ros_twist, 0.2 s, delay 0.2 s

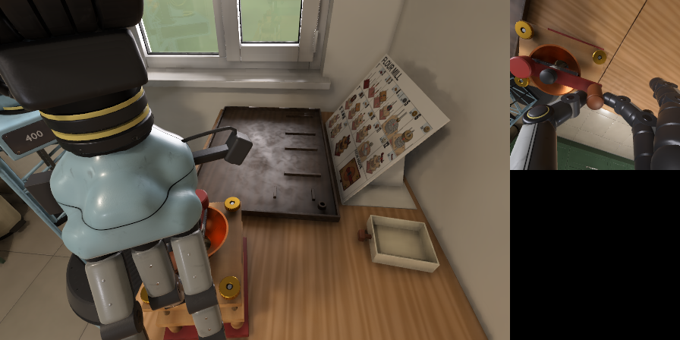R 746 -87 1097, 2 -2 -100, 82 -58 3, 21, tips 0 -23 175, 30 94 176, 0 21 177, -30 95 176. Camera 912 -141 1364, -46 60 -66, 81 59 -3

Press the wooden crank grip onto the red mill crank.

twist: {linear: {x: 0.001, y: 0.000, z: -0.009}, angular: {x: 0.00, y: 0.00, z: 0.00}}
gripper: {position: 0.006}
thumb: {thumb_x: 0.000, thumb_y: 0.000, thumb_z: 0.000}
index: {index_x: 0.000, index_y: 0.000, index_z: 0.000}
middle: {middle_x: 0.000, middle_y: 0.000, middle_z: 0.000}
ring: {ring_x: 0.000, ring_y: 0.000, ring_z: 0.000}
